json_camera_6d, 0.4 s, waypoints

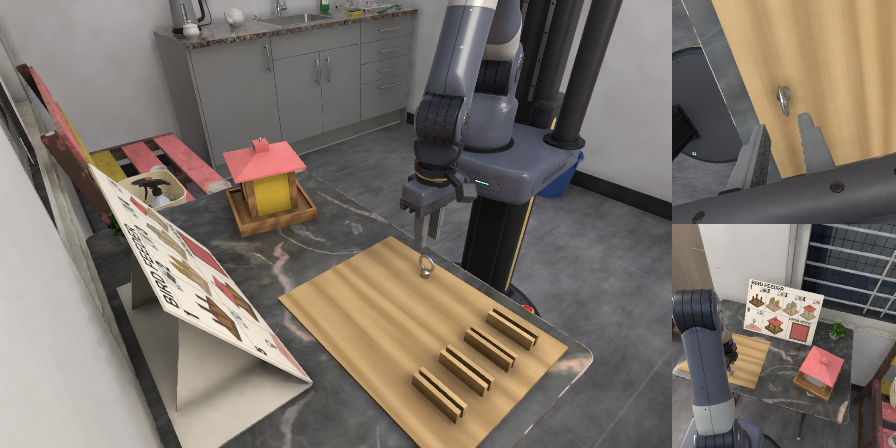R 169 22 739, 3 82 57, -78 38 -50, 28. Base. Camera 545, -4 -82 -57
{"arm": {"position": [0.169, 0.022, 0.739], "rotation": [0.625, 0.429, -0.652, -0.780, 0.377, -0.499], "gripper": 0.028}, "base": [0.000, 0.000, 0.000]}

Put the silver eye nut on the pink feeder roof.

{"arm": {"position": [0.176, 0.045, 0.747], "rotation": [0.624, 0.428, -0.653, -0.781, 0.377, -0.498], "gripper": 0.028}, "base": [0.000, 0.000, 0.000]}
